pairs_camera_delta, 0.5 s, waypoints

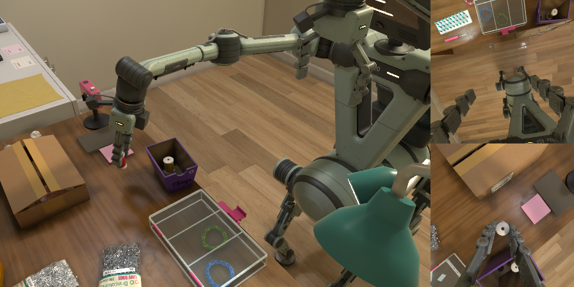R -238 28 908, -28 71 65, 23 -60 76, 26. L 213 -103 695, 0 79 62, -60 -49 63, 116. Camera 680, 0 -79 -62

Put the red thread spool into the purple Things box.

R: position x=+32 y=-28 z=-23 rotation rx=-0.1 ry=+2.2 rz=+2.0 grip=-6 | L: position x=+0 y=+0 z=+0
